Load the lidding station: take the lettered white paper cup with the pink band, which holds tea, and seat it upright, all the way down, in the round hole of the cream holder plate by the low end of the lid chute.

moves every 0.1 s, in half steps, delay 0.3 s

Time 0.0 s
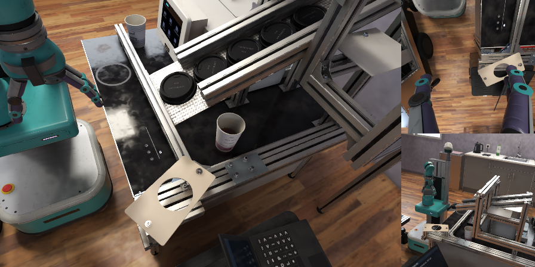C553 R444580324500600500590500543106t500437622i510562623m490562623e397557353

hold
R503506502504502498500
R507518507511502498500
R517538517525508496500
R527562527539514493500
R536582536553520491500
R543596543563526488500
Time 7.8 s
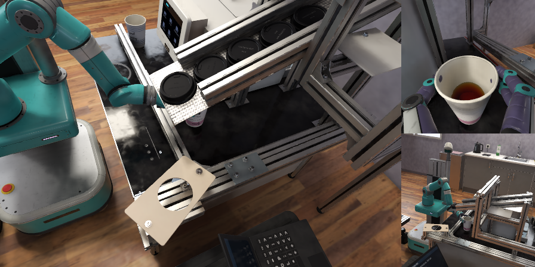C553 R502637392598518512512500401075t500453622i510545623m490541623e414568383

R436442469
R441456455501502498500
R445472436501506498500
R445482419500508500500
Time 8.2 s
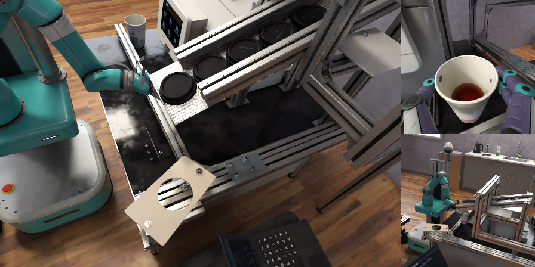C553 R489627392598518512512500401075t500453622i510545623m490541623e404558382

R453488405500508500500
R460488398500510500500
R471488393500512500500
R476484392500514500500
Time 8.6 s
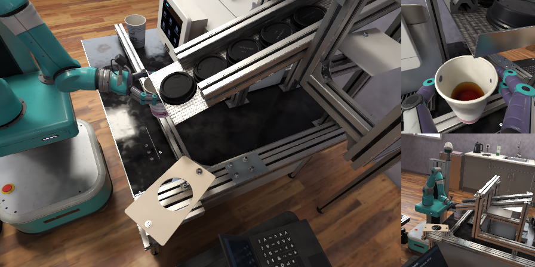C553 R477620380598517509509500400075t500453622i510544623m490541623e394551376

R486478392500516500500
R497470394500518500500
R513462396500518500500
R526460401500520500500
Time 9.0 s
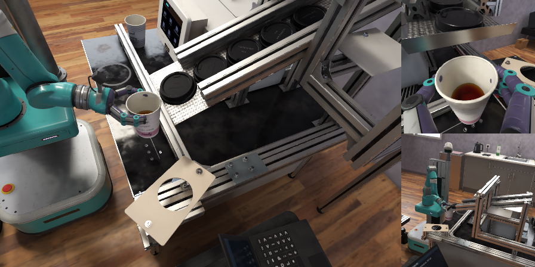C553 R470617355598517500500500400075t500453622i510544623m490541623e386548365

R541464404500520500500
R554472411500522500500
R564486418500522500500
R569498427500520500500
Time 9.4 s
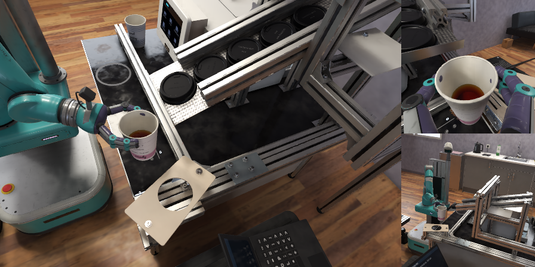C553 R473610334598517488488500401075t500454622i510544623m490541623e384548361

R565508440500516500500
R554510455500514500500
R539506473
R523504485498506499500
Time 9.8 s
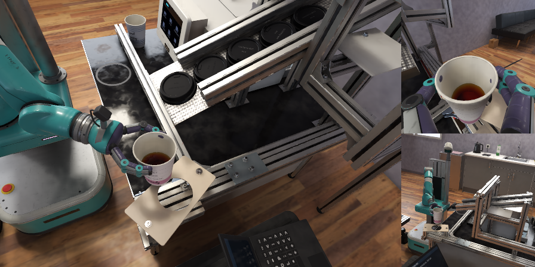C553 R484607319596518476476500403074t500454622i510544623m490541623e390552357

R512502494
hold
hold
hold
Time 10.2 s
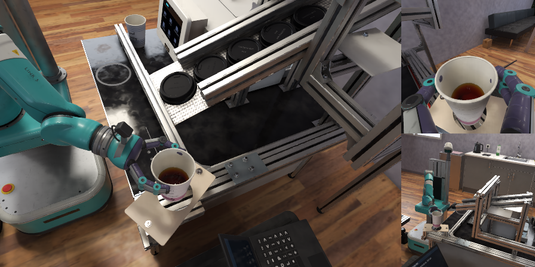C553 R493609311594517470469500405074t500454622i510544623m490541623e397557354

hold
hold
hold
hold
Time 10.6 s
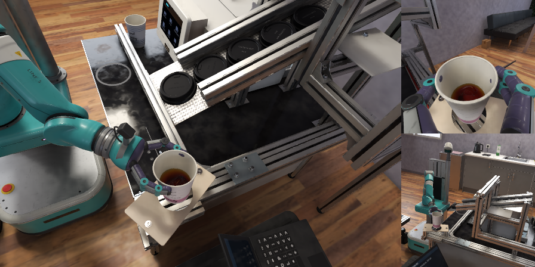C553 R493609311594517469469499405074t500454622i510544623m490541623e397557354

hold
hold
R500506500
R500518500
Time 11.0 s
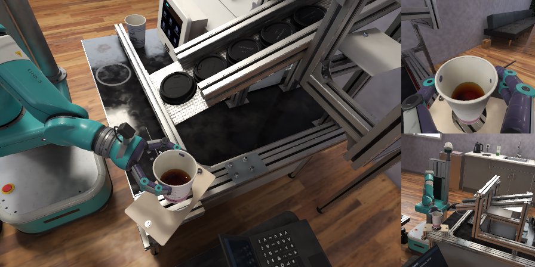C553 R493609311594517469469499405074t500454622i510544623m490541623e397557354

R500534500
R503548500
R503558500
R500562500
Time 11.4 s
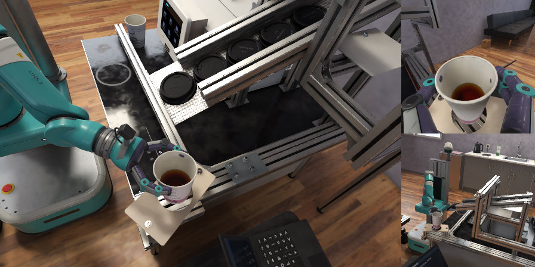C553 R493612311594517469469499405074t500454622i510544623m490541623e398559354

R500560500
R500554500
R500542500
R499530502
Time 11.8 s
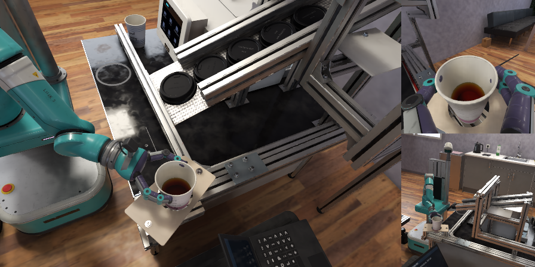C553 R494624311594517469469499405074t500454622i510544623m490541623e404565350

R500518500
R500510500
R498504499
hold
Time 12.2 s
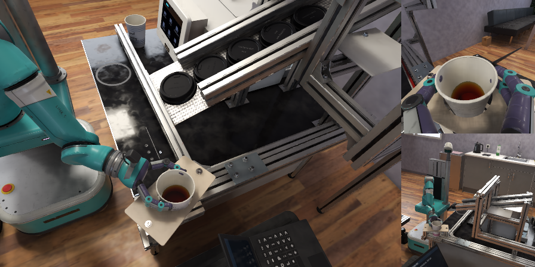C553 R494631311594517469469499405074t500454622i510544623m490541623e407569349

R500502500
Rt500506500m500496500
Rt500505500m500497500
Rt500501500i500499500m500499500
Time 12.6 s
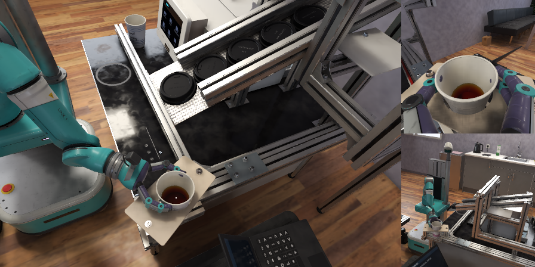C553 R494632311594517469469499405074t500454622i510544623m490541623e407569348

Rt500499500i500501500m500501500
Rt500497500i500502500m500502500
Rt500496500i500504500m500503500
Rt500495500i500505500m500504500
